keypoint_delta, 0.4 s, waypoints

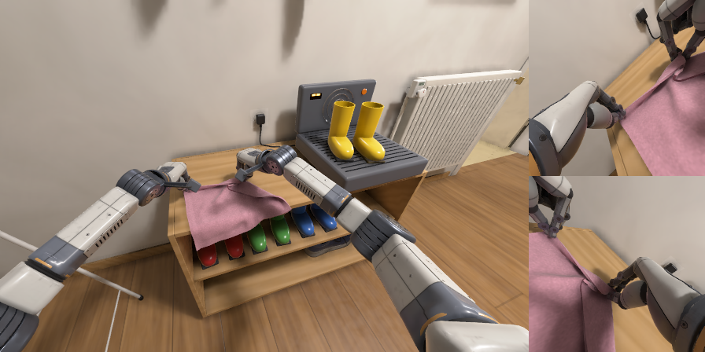R -71 400 558, -22 92 32, -55 -39 74, 1, tips 18 35 125, 28 50 126, 6 50 126, -10 43 56, -22 42 51. L -244 402 496, -1 92 39, 1 39 -92, 0, tips 14 -44 124, 24 -46 124, 6 -50 126, -10 -43 56, -22 -42 51. Head -19 36. Camera 430, 0 59 81, 100 0 0

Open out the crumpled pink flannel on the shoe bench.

R500499500516511479484489521t497489499i496520500m500520499r500498507l500498505 L500500500500500500500500500t505469484i495514493m498516490r500500500l500500500
